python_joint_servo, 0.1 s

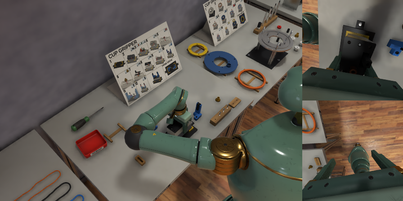R joints 143 84 -113 131 -119 129 -128, 330 -360 233, 0 0 -100, -77 -64 0, 110. L joints 86 62 -90 118 -124 101 145, 401 265 53, -11 -7 -99, 86 50 -13, 54. Torso joints 305. Base. Camera -324 598 1184, 62 -17 -76, -26 -97 0
right.servo_j([2.497, 1.464, -1.974, 2.287, -2.074, 2.257, -2.241])
right.gripper.move(0.110)
left.servo_j([1.504, 1.076, -1.564, 2.057, -2.161, 1.756, 2.531])
left.gripper.move(0.054)
torso.move(0.305)
base.move(0.000, 0.000, 0.000)

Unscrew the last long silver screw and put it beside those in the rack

right.servo_j([2.496, 1.463, -1.975, 2.287, -2.073, 2.255, -2.239])
left.servo_j([1.511, 1.074, -1.568, 2.061, -2.180, 1.765, 2.536])
left.gripper.move(0.044)
